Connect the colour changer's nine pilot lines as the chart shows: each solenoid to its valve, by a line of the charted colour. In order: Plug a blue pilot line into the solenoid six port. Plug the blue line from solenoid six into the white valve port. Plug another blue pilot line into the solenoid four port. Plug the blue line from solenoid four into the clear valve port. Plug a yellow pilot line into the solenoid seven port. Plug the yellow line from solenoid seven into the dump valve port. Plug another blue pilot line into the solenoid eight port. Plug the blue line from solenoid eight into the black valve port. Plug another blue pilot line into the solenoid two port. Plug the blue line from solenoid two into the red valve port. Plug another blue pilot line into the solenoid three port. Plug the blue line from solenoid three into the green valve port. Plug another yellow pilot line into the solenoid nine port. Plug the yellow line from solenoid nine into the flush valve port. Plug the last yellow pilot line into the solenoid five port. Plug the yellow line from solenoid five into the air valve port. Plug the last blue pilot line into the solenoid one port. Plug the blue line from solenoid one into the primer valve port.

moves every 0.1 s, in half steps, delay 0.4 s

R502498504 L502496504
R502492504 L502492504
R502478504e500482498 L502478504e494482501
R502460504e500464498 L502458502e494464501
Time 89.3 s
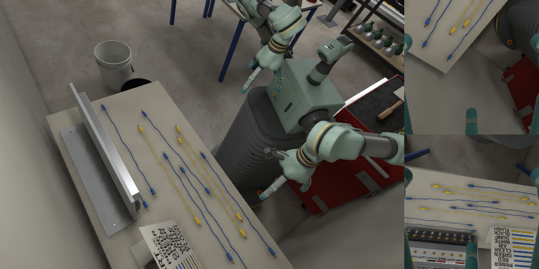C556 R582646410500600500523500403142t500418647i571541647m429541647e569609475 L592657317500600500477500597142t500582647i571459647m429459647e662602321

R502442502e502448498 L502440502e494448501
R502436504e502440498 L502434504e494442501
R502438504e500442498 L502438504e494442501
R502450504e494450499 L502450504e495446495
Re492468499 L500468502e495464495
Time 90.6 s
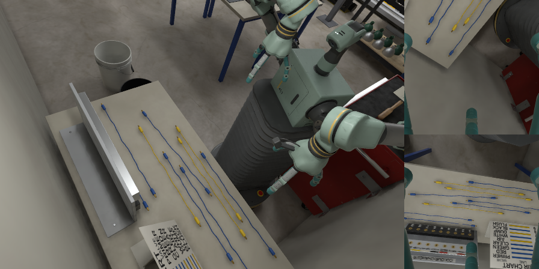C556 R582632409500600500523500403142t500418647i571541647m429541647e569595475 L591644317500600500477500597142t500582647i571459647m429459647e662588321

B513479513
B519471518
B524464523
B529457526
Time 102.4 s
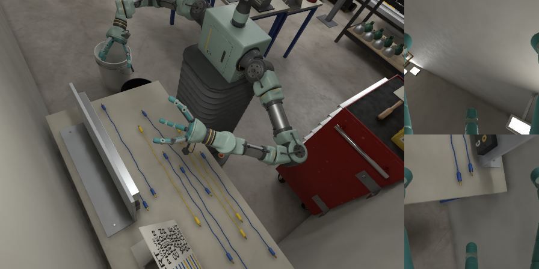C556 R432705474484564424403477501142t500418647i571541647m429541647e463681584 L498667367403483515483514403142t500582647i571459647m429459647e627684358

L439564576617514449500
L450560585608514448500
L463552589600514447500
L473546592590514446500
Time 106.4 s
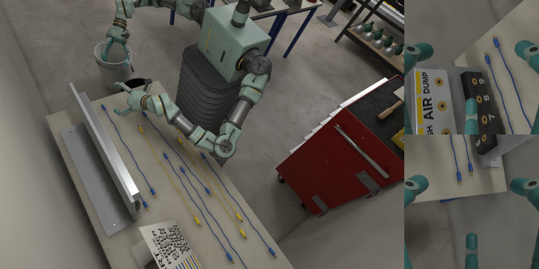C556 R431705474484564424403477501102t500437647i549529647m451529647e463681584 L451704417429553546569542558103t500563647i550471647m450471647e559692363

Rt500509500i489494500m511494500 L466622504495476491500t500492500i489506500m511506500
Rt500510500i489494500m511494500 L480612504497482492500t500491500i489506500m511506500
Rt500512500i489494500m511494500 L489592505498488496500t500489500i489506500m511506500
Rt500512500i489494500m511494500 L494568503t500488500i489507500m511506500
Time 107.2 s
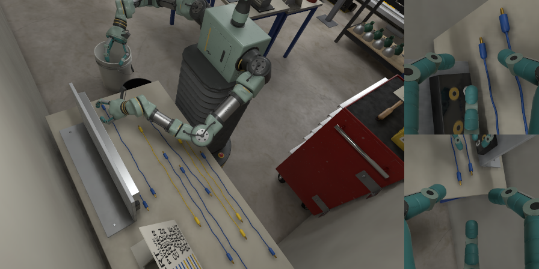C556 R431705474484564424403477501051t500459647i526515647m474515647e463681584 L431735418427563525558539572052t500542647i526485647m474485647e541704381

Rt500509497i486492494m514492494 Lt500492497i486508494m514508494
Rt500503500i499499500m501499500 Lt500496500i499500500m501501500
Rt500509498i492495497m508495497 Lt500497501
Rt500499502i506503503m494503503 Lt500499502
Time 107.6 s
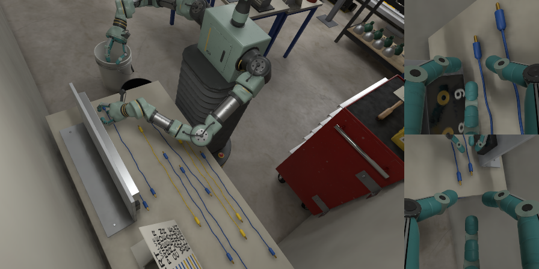C556 R431705474484563424403477501031t500474647i519511647m481511647e463681584 L430739418426563524557539572032t500526646i519489646m480488646e541707383

R506494499t500501501i505503502 Lt500498499i498502499m503501499
Lt500498500i502500501m499499501
Rm497502501
Lt500500501
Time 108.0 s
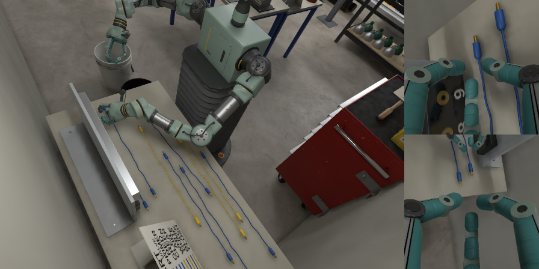C556 R431705474484563424403477501016t500480645i512507644m488507644e463681584 L430739419426563524557539572025t500523646i517490646m483490646e541707383

hold
hold
L489502505t500504500i503498500m496498500
L471510510500502500500
L454522518t500503500
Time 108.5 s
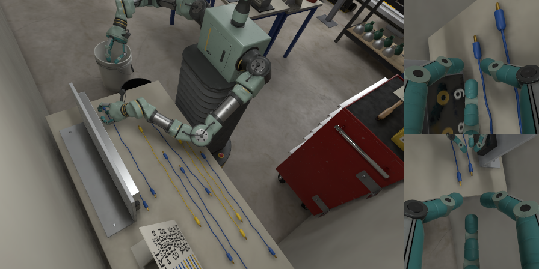C556 R432705474484563424403477501025t500479647i518510647m482510647e463681584 L430739419426563524557539572025t500521647i518490647m483490647e541707383

L446534521500504500500
L450544520
L460548515
L475542511
L487534506
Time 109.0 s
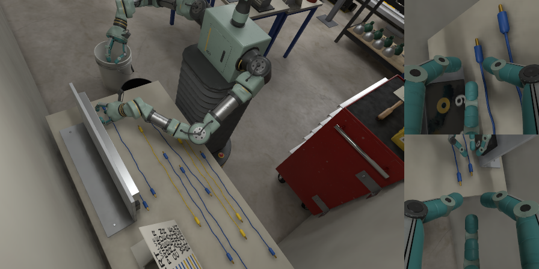C556 R432704474484563424403477501026t500479647i518510647m482510647e463681584 L427741420427563525558539572032t500524647i521489647m479488647e538706386

L494518503
hold
L502508500t500502501
Lt500503501
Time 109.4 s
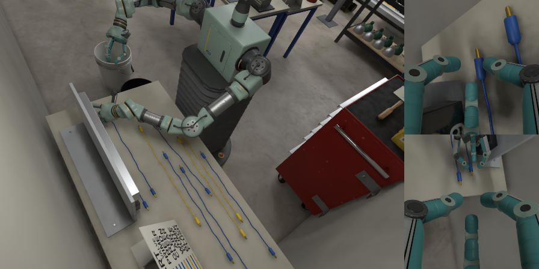C556 R432705474484564424403477501026t500479647i518510647m482510647e463681584 L419748423427563526559539571033t500524647i521488647m479488647e532707394

hold
Lt500504502
Lt500495501i493504500m506505500
L502510498t500499501i498501499m501502500
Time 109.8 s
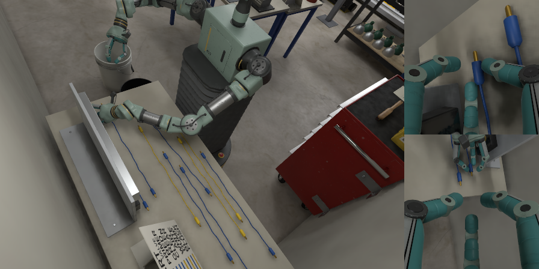C556 R432704474484563424403477501026t500479647i518510647m482510647e463681584 L418750423427563526559539571031t500522646i521488647m479487646e531707395

Lt500498499i493503497m505504498
Lt500497499i492504497m506505497
hold
Lm504503499
hold
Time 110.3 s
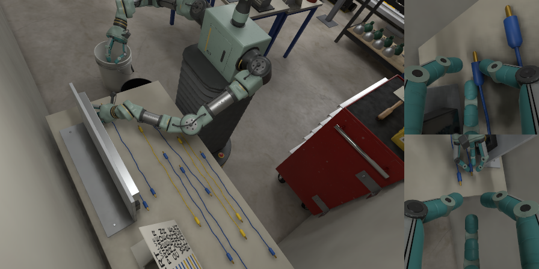C556 R432705474484563424403477501026t500479647i518510647m482510647e463681584 L418750423427563526559539571023t500518646i518490647m483489646e530707396

Lt500499500m503503499
L506496497
L508484499i499501500
L512466502m503504499
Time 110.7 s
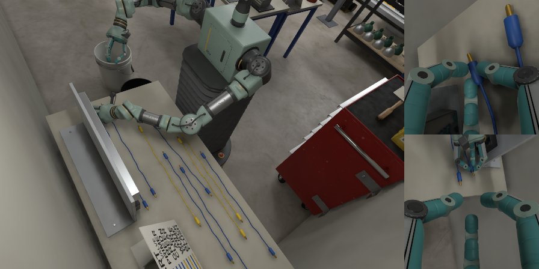C556 R432705474484563424403477501026t500479647i518510647m482510647e463681584 L417751423427563526559539571013t500515644i511494644m486491645e530707396

L521446509i500500501m502503499
L526438515t500499500i502499501m500502500
L530444518
L524460515
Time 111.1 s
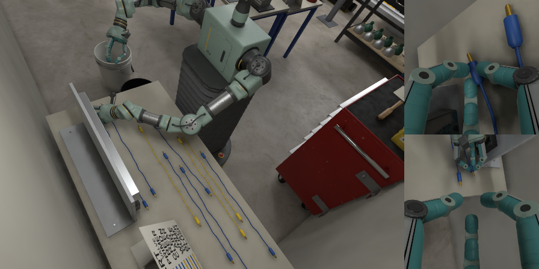C556 R432705474484563424403477501026t500479647i518510647m482510647e463681584 L418751423427563526559539571013t500515645i510494644m487491645e530707396

L515476510
L509488505m502501500
hold
hold
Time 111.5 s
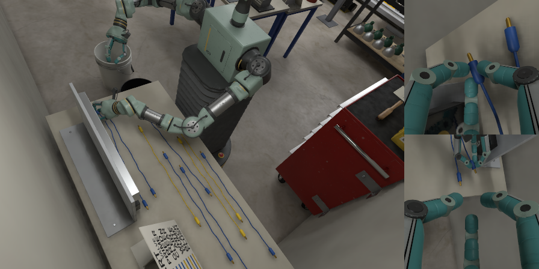C556 R432704474484563424403477501026t500479647i518510647m482510647e463681584 L421743425427563526559539571014t500516645i511494645m486492646e533706392

Lt500498500i499500500m502502499
L506494501
L514482502
L526466501t500497499i499501500m502503499
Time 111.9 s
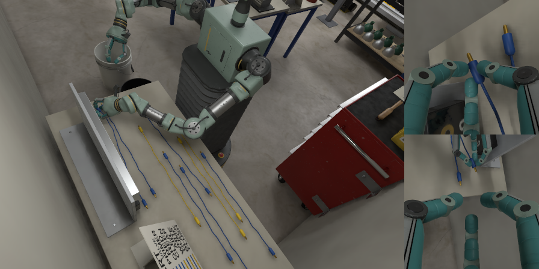C556 R432705474484563424403477501026t500479647i518510647m482510647e463681584 L422740426427563526559539571014t500516645i511494645m486491646e533706391

L544448484498492500500
L558438465496484502500
L562444448494470503500m503503499
L557458441492460503500
